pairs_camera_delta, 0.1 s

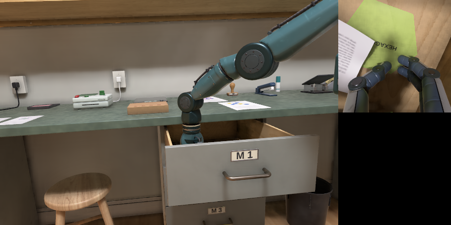R 80 187 718, 5 98 18, -97 9 -24, 8, tips 0 -12 122, 10 11 123, -10 10 123. Camera 336, -5 -98 -18

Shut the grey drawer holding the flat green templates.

position x=+1 y=-1 z=+0 rotation rx=+0.0 ry=+0.1 rz=-0.1 grip=+3 thumb thumb_x=+0 thumb_y=-1 thumb_z=+1 index index_x=+0 index_y=+1 index_z=+1 middle middle_x=+0 middle_y=+2 middle_z=+1
